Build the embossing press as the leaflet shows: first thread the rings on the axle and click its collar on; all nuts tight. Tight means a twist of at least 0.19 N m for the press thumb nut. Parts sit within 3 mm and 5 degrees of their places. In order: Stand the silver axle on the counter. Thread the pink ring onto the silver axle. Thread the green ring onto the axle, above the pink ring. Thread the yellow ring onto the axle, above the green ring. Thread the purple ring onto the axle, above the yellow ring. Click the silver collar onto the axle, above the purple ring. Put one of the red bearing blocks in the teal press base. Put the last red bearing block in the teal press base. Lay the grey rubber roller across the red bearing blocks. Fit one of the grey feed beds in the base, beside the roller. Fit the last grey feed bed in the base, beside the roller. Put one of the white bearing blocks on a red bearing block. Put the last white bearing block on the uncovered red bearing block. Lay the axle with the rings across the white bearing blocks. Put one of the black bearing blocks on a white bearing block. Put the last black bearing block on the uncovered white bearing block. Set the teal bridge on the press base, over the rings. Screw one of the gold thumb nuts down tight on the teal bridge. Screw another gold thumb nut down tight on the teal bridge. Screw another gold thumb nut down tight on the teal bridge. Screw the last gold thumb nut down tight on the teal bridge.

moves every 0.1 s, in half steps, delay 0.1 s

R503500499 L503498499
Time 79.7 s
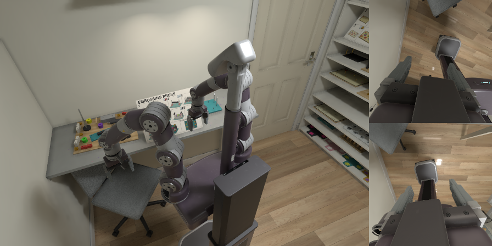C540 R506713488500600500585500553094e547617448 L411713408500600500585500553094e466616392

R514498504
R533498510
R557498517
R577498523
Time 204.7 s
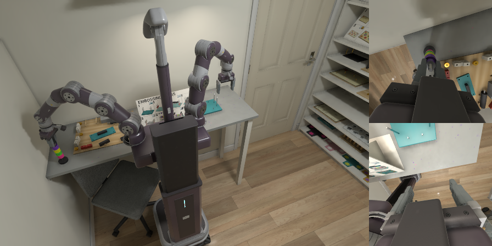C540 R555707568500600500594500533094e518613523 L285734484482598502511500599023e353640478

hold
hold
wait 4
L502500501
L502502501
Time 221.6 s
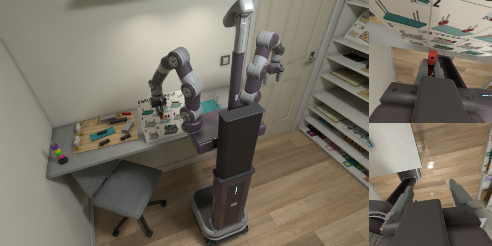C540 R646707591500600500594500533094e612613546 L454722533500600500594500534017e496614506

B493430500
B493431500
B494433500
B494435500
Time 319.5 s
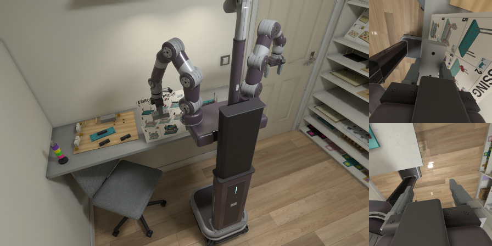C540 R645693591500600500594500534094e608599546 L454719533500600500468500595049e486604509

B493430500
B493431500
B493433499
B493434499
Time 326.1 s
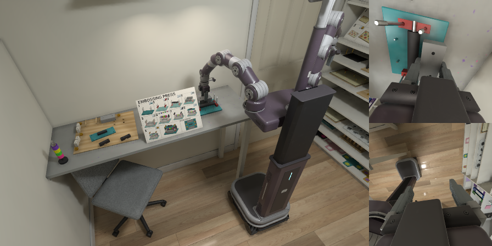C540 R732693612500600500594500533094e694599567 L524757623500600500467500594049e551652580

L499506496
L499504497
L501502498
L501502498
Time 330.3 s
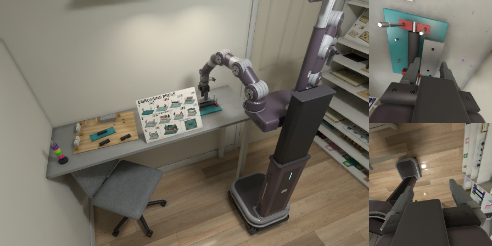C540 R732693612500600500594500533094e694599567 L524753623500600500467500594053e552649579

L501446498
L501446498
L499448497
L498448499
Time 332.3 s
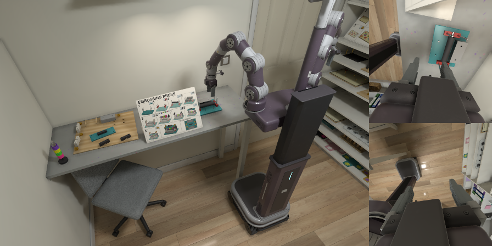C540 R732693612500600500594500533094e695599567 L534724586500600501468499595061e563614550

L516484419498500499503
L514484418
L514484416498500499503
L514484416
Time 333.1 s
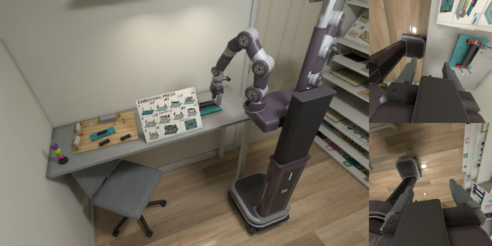C540 R732693612500600500594500533094e695599567 L540718555500600501468499595067e572605531

hold
hold
hold
hold
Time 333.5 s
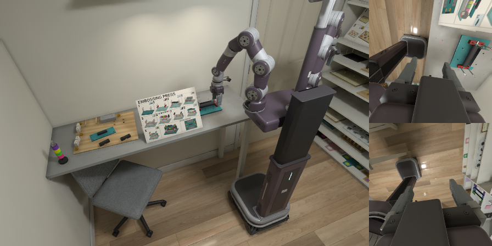C540 R732693612500600500594500533094e694599567 L540718555500600500468500595067e573604531

hold
B500501500
B501506500
L499500497 B501512500
B502518500
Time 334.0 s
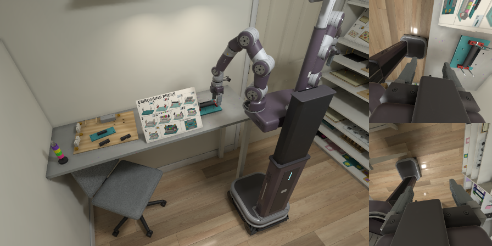C540 R731693612500600500594500533094e692599566 L538718554500600500469500595067e570604530

B502524500
B503531500
B504537500
B504541500
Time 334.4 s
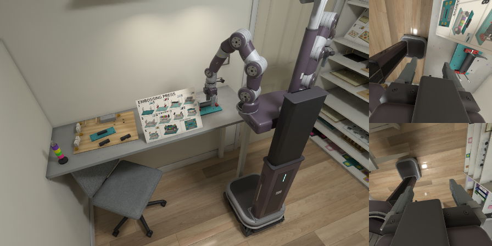C540 R717693608500600500594500533094e679599563 L525718551500600500468500595067e557605527

B504546500
B505551500
B506556500
B506559500
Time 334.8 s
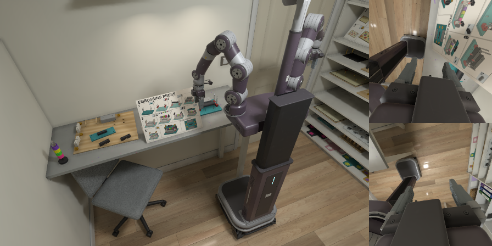C540 R696693603500600500594500533094e657599558 L504718546500600500468500595067e535604522

B506562500
B506566500
B506568500
B507570501
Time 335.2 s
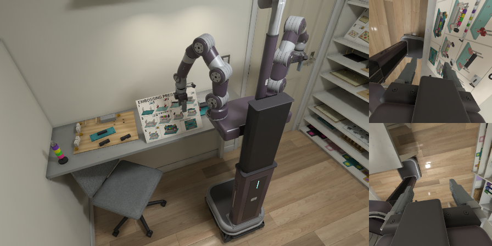C540 R667693596500600500594500533094e630599551 L475718539500600500468500595067e508604515

B507571501
B507571500
B507571500
B507571500
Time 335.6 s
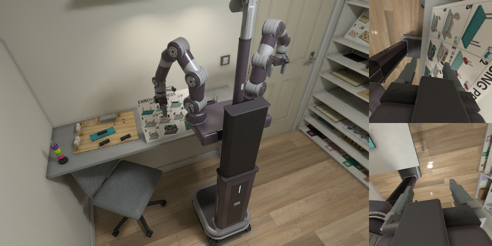C540 R636693589500600500594500533094e599599543 L444718531500600500468500595067e477604507

B507571500
B507569500
B506566500
B506564500
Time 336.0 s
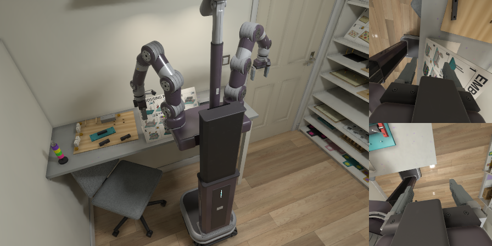C540 R606693581500600500594500533094e569599536 L414718523501600500468500595067e447604500

B506561500
B506557500
B505553500
B505548500
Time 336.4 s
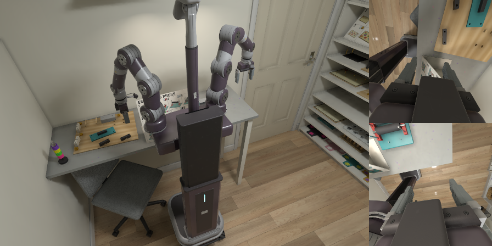C540 R581693575500600500594500533094e544599530 L389718517501600500468500595067e422604493

B504544500
B504539500
B503533500
B503527500
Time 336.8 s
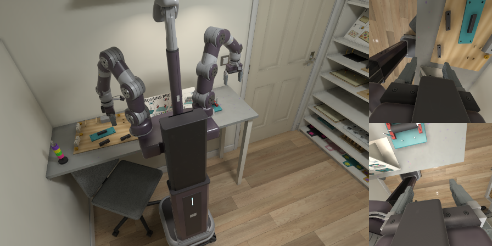C540 R564693571500600500594500533094e527599526 L372718513501600500468500595067e405604489

B502521500
B501515500
B501509500
hold
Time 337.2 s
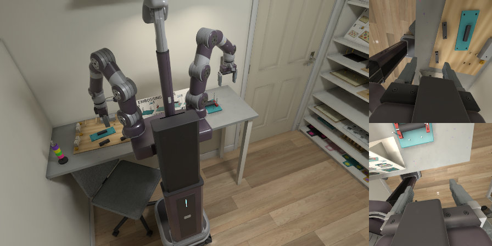C540 R557693569500600500594500533094e520599524 L365718511501600500468500595067e398604487

hold
L496504518
L486512536
L475518553
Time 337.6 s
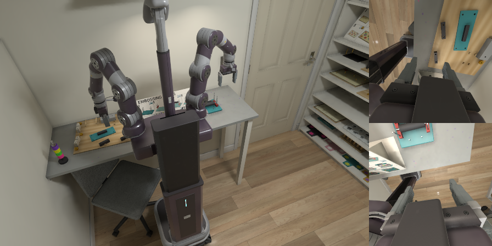C540 R558693569500600500594500533094e520599524 L364719515500600500468501595067e395606491

L466522565
L465526571
L467526569
L467524569
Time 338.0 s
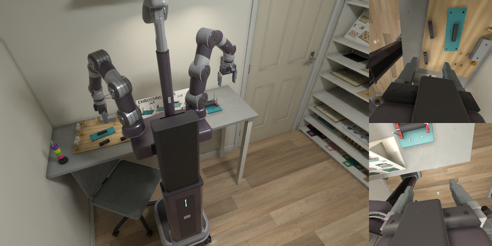C540 R557693570500600500594500533094e520599524 L357725530501600499468501595067e387612502

L467524569
L467524569
L469522570
L469524570
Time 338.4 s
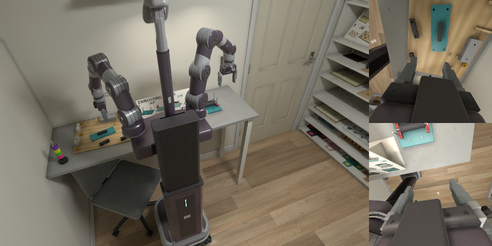C540 R557693570500600500594500533094e520599524 L350730546501600499468501595067e380621513

L469526570
L469528570
L470530566
L471534564
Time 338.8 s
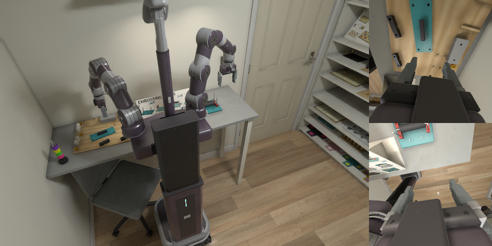C540 R557693570500600500594500533094e520599524 L343737561501600499468501595067e375632523

L473534565
L475538565
L473540563
L475548557
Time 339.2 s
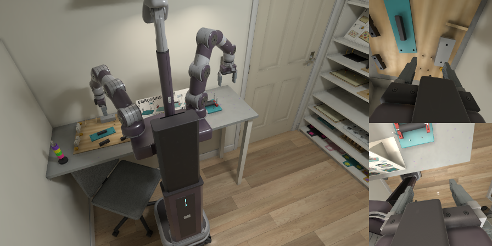C540 R557693570500600500594500533094e520599524 L337746576501600499468501595067e371648532

L480552548
L488544530
L496530511
L499514502
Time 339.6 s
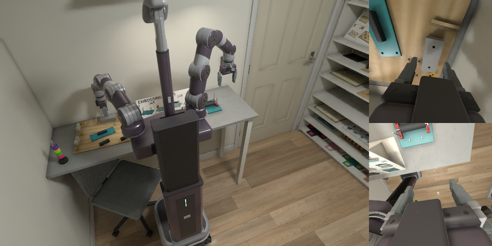C540 R557693570500600500594500533094e520599524 L334755583501600499468501595067e369661536

hold
hold
hold
L499500497
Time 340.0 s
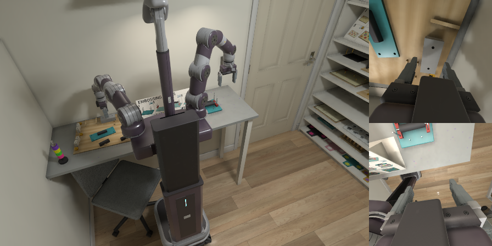C540 R557693570500600500594500533094e520599524 L335756583500600500468500595067e369662536

hold
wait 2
L501500496
L503504499
L501508498
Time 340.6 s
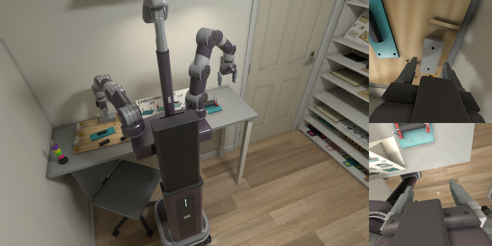C540 R557693570500600500594500533094e520599524 L334756583500600500468500595067e369662536

L501510498
L501508498
L501508498
L501508498501500503500
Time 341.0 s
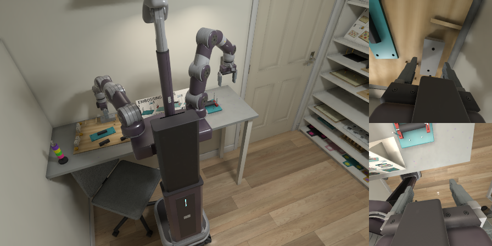C540 R557693570500600500594500533094e520599524 L335759583501600500468500595067e369664537

L501508498
L501508496
L499508497
L499508497
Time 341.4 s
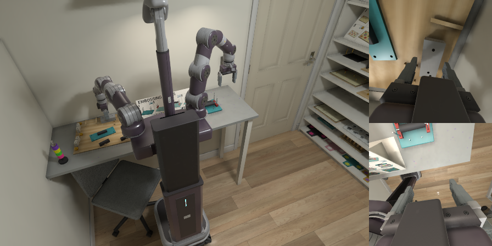C540 R557693570500600500594500533094e520599524 L335761583500600500468500595067e369665537

L501508498
L501510498
L501510498
L501506498
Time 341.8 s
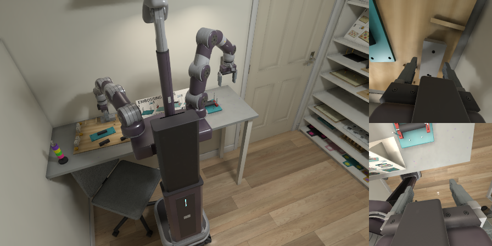C540 R557693570500600500594500533094e520599524 L334764583500600500468500595067e369667537

hold
hold
hold
L501498496500502500460
L501498496500502500460
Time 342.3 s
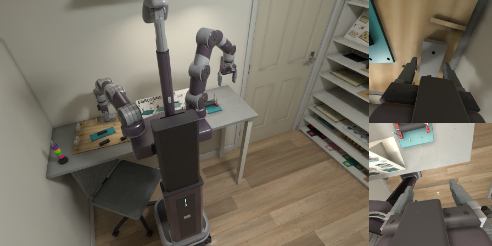C540 R557693570500600500594500533094e520599524 L335764583499600500469500595062e369668537

L501498498500500500460
L501498498500500500490
L501498498502500501490
L501498498502500501490
hold
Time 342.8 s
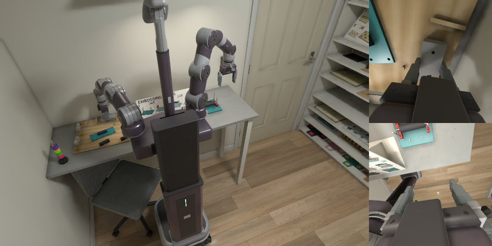C540 R557693570500600500594500533094e520599524 L335764583499600501469499595049e369667537

hold
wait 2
L499494497
L499486497
L501478498
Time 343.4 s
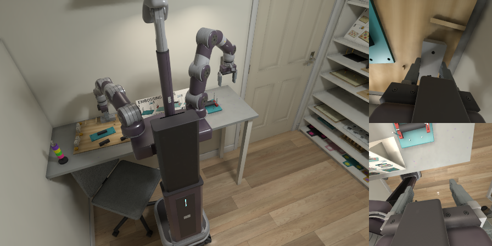C540 R557693570500600500594500533094e520599524 L334763583499600501469499595049e369666537

L503470499
L501462498
L501460496
L505464485
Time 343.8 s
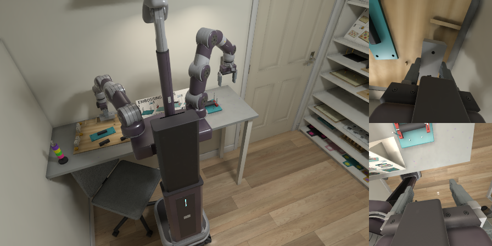C540 R557693570500600500594500533094e520599524 L335756583499600501469499595049e370660536

L512466470498498499500
L517460453
L522454444499500497500
L524450438
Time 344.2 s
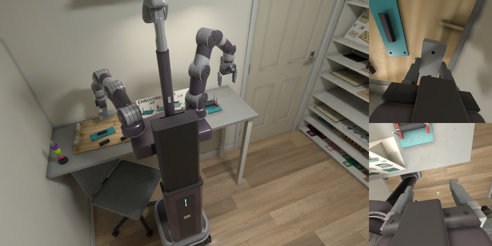C540 R557693570500600500594500533094e520599524 L338748574499600501468499595049e372647531

L525452435
L528458433
L528462433
L530466432
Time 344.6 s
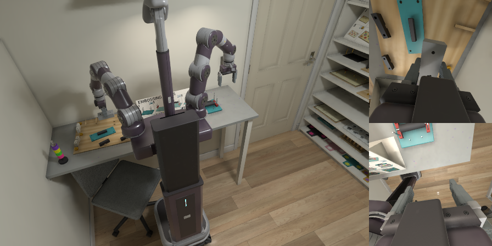C540 R557693570500600500594500533094e520599524 L344739560500600501469499595049e375632522

L531468430
L531470430
L531470430
L531470430
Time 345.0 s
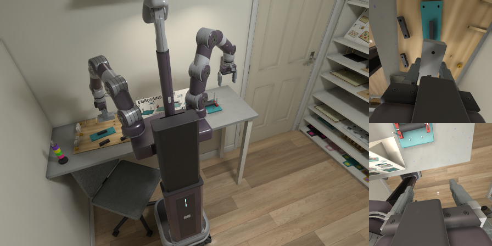C540 R557693570500600500594500533094e520599524 L350732546500600501469499595049e381621512

L533470431
L533470431
L531470430
L531470430
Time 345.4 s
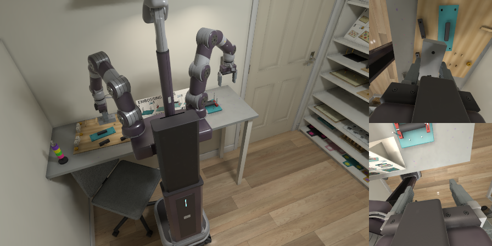C540 R557693570500600500594500533094e520599524 L357726531500600501469499595049e387613502

L531470430
L531470430
L530472432
L523480449
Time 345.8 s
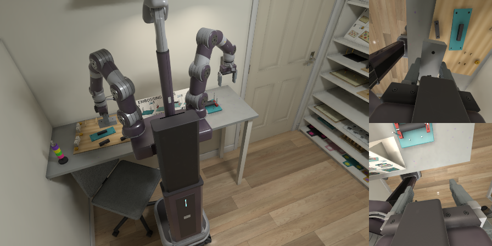C540 R557693569500600500594500533094e520599524 L364720516500600501469499595049e396606490

L514486469
L505494485
L499498496
hold
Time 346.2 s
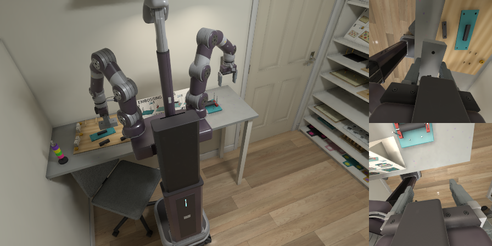C540 R557693569500600500594500533094e520599524 L366718512500600500469500595049e399605487

hold
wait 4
L498498499
hold
L498500499
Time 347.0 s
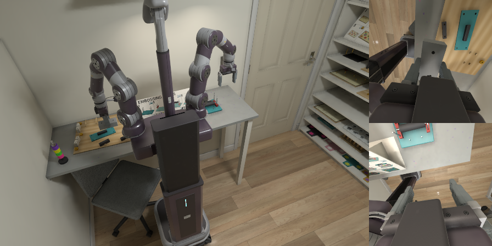C540 R557693569500600500594500533094e520599524 L366718512500600500469500595049e398605487

hold
hold
hold
B500498500
B499492500
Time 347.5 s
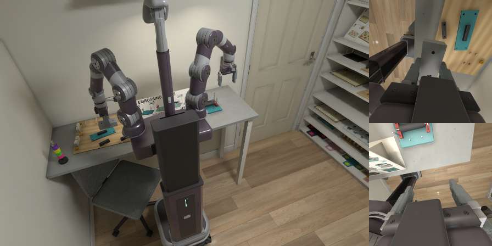C540 R557693569500600500594500533094e520599524 L366718512500600500469500595049e398605488

B499485500
B498479500
B497474500
B497468500
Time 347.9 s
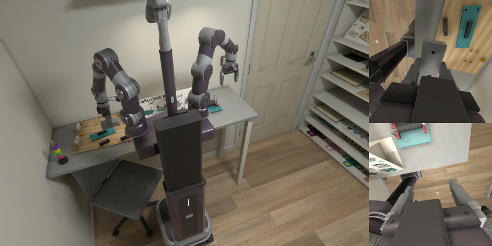C540 R564693571500600500594500533094e529599526 L372719514501600500469500595049e407605490

B497463500
B496458500
B495453500
B495449501
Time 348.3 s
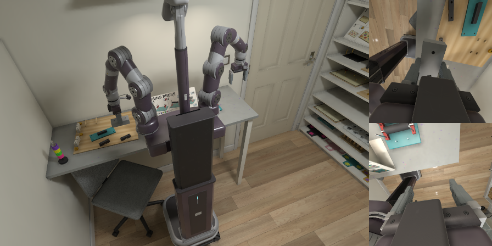C540 R580693575500600500594500533094e546599531 L389719518500600500469500595049e425605494

B495445501
B495441500
B494438500
B494436500
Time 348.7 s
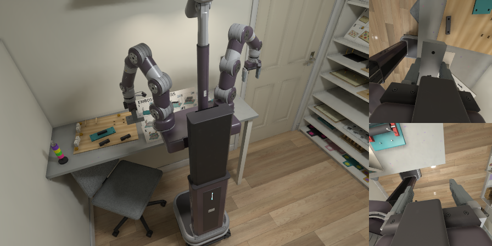C540 R605693581500600500594500533094e571599537 L413718524500600500468500595049e450605500

B494434500
B493431500
B493430501
B494430501
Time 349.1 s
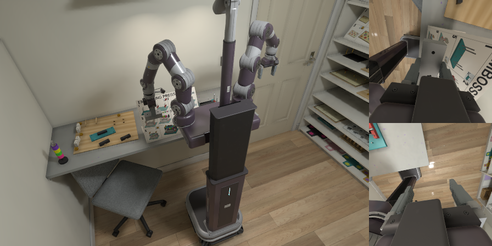C540 R634693589500600500594500533094e601599544 L442718531500600500468500595049e479605508

B493430500
B493430500
B494431500
B494433500
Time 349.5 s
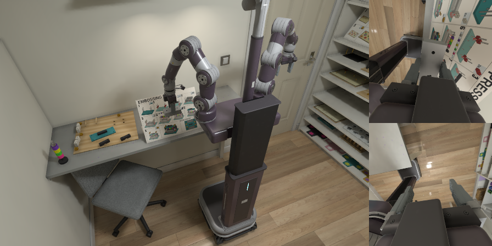C540 R665693597500600500594500534094e631599552 L473718539500600500468500595049e509605515

B493434500
B494436501
B495440501
B495443500
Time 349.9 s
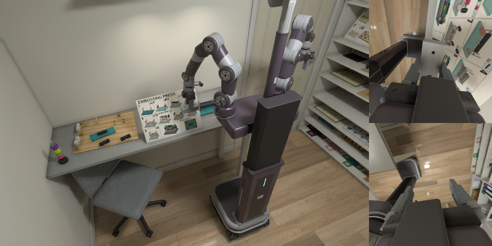C540 R693693604500600500594500534094e658599559 L501718546500600500468500595049e537605522

B494447500
B495451500
B496456500
B496460500
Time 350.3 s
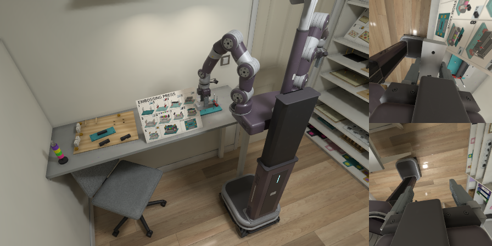C540 R715693610500600500594500534094e679599564 L524718551500600500468500595049e558605528

B497465500
B497470500
B498476500
B498482500
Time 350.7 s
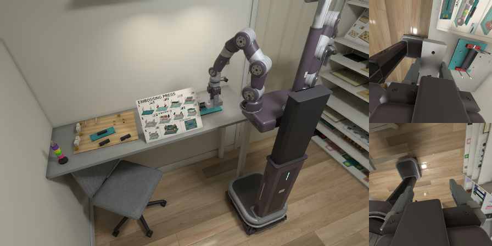C540 R729693613500600500594500534094e693599568 L538718555500600500468500595049e571605531

B499488500
hold
hold
hold
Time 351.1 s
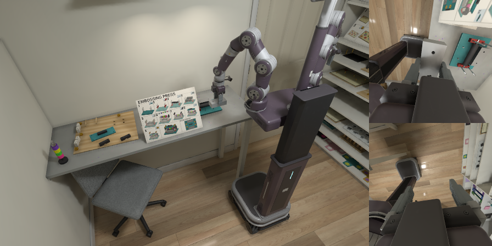C540 R734693614500600500594500534094e696599568 L542718556500600500468500595049e574605532

hold
hold
hold
L499504516
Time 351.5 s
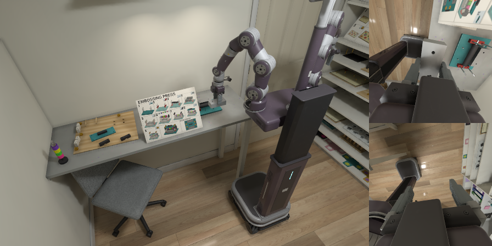C540 R733693614500600500594500534094e696599569 L541718556500600500468500595049e574605532

L494512538
L488518555
L486522567
L486524575
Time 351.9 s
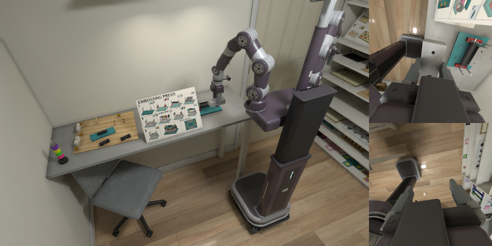C540 R733693614500600500594500534094e696599569 L540721565500600499468501595049e569608540

L488524576502498501500
L488524576
L486524573
L485530571
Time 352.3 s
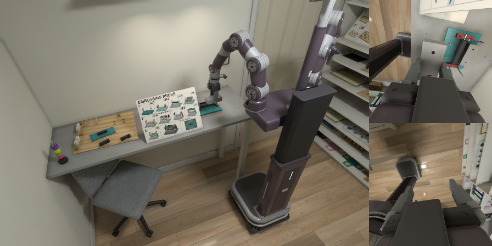C540 R733693614500600500594500534094e696599569 L537727582500600499467501594049e564615552

L485538565
L484548556
L482558547
L487568532
